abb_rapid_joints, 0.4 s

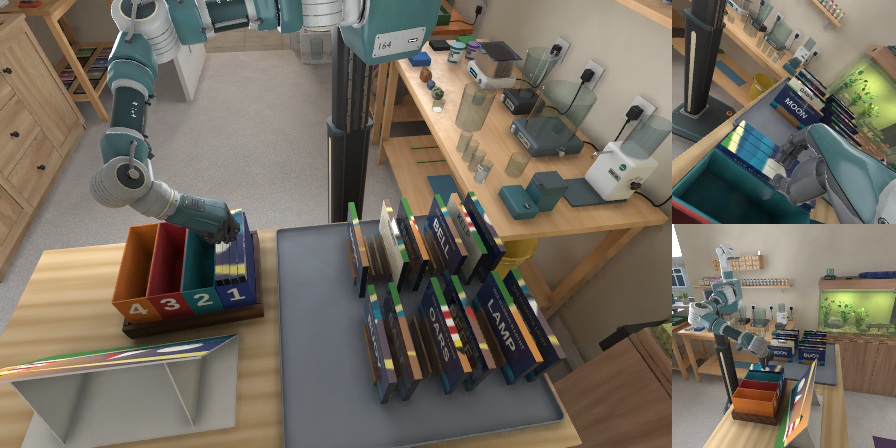R joints 99 96 -123 78 -47 77 69, 322 -509 173, 0 3 -100, 17 98 3, 14, tips 14 33 123, 23 63 125, 6 62 125, -11 43 55, -22 42 51. Torso joints 846. Base. Camera 844 -474 757, -60 27 -76, 40 92 1
MoveAbsJ [99.4,95.8,-122.9,78.3,-46.7,77.2,69.3], vmax, fine, tool0;
g_MoveTo 13.9;
Set_thumb [13.8,33.1,123.5];
Set_index [23.2,62.5,125.0];
Set_middle [5.8,61.5,125.0];
Set_ring [-10.6,43.4,55.5];
Set_little [-22.2,42.1,50.8];
Set_torso [846.3];
Set_base [0.0,0.0,0.0];

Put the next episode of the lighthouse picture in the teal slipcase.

MoveAbsJ [97.6,95.5,-118.3,93.5,-50.9,70.0,84.6], vmax, fine, tool0;
g_MoveTo 31.0;
Set_thumb [14.3,24.5,123.5];
Set_index [23.2,69.9,125.0];
Set_middle [5.8,69.6,124.9];
Set_ring [-10.5,41.2,62.8];
Set_little [-21.5,39.6,56.9];
Set_base [0.0,0.2,0.0];
